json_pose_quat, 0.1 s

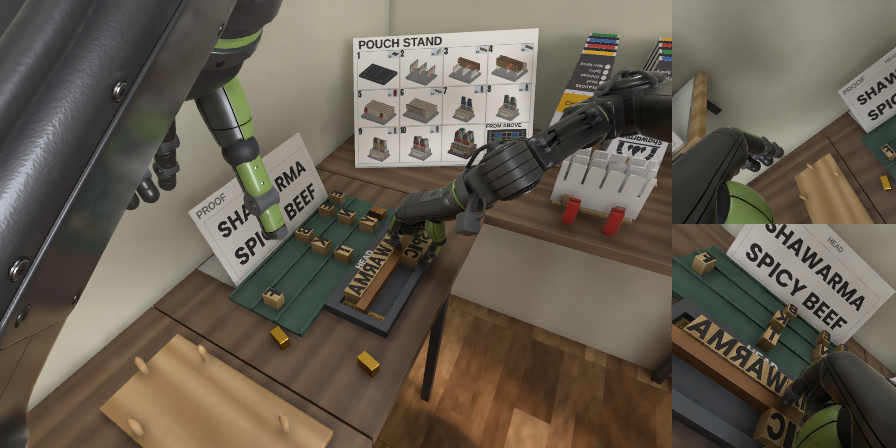R 409 -213 39, 8 0 -100, 100 0 8, 24, tips 15 20 124, 15 74 125, 6 44 67, -10 41 58, -22 40 53. L 448 116 352, 0 0 -100, -100 0 0, 96, tips 15 12 123, 21 -106 124, 4 -106 125, -13 -107 122, -28 -104 102. Base. Camera 240 256 514, 44 -63 -64, -85 -52 -7
{"right": {"position": [0.409, -0.213, 0.039], "rotation": [0.028, 0.707, 0.706, 0.026], "gripper": 0.024, "thumb": [0.015, 0.020, 0.124], "index": [0.015, 0.074, 0.125], "middle": [0.006, 0.044, 0.067], "ring": [-0.010, 0.041, 0.058], "little": [-0.022, 0.040, 0.053]}, "left": {"position": [0.448, 0.116, 0.352], "rotation": [0.000, 0.707, -0.707, -0.001], "gripper": 0.096, "thumb": [0.015, 0.012, 0.123], "index": [0.021, -0.106, 0.124], "middle": [0.004, -0.106, 0.125], "ring": [-0.013, -0.107, 0.122], "little": [-0.028, -0.104, 0.102]}, "base": [0.000, 0.000, 0.000]}

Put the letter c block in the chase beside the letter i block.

{"right": {"position": [0.409, -0.212, 0.041], "gripper": 0.025, "thumb": [0.015, 0.019, 0.124], "index": [0.015, 0.075, 0.125], "middle": [0.006, 0.043, 0.073], "ring": [-0.010, 0.041, 0.060], "little": [-0.021, 0.039, 0.057]}, "left": {"rotation": [0.001, 0.707, -0.707, -0.001]}}
